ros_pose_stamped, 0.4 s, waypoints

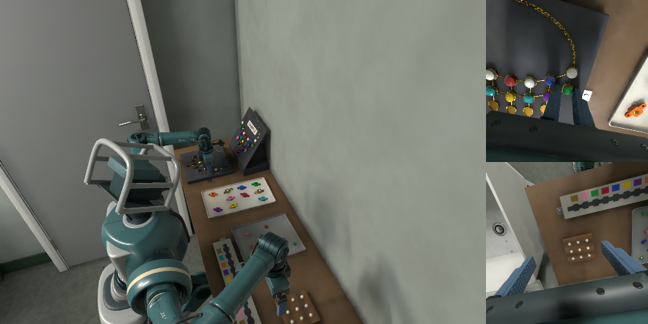R 353 -326 237, 0 0 -100, 0 100 0, 110. L 344 503 40, 0 -1 -100, 0 -100 1, 19. Base. Camera 157 -792 1124, 21 75 -63, 95 -31 -5
right_pose: {position: {x: 0.3532, y: -0.3256, z: 0.2368}, orientation: {x: 0.000, y: 1.000, z: 0.000, w: 0.000}}
right_gripper: {position: 0.1100}
left_pose: {position: {x: 0.3438, y: 0.5030, z: 0.0397}, orientation: {x: 1.000, y: -0.001, z: 0.002, w: 0.003}}
left_gripper: {position: 0.0189}
base: {forward: 0.0000, left: 0.0000, turn_left: 0.000}

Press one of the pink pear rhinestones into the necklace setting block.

left_pose: {position: {x: 0.3474, y: 0.4780, z: 0.0625}, orientation: {x: 1.000, y: -0.007, z: 0.002, w: 0.003}}
left_gripper: {position: 0.0219}
base: {forward: 0.0001, left: -0.0004, turn_left: 0.000}
